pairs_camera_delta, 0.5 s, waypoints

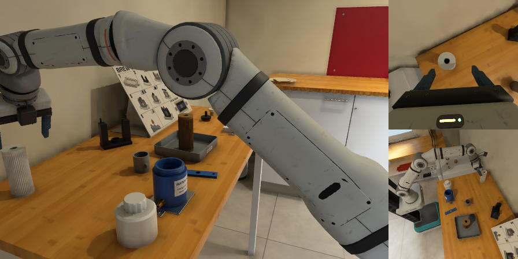R -407 18 665, -33 73 60, 69 -25 68, 90. Camera 395, 0 -94 -33

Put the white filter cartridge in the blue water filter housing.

position x=-14 y=+3 z=-9 rotation rx=+0.6 ry=-1.6 rz=+0.7
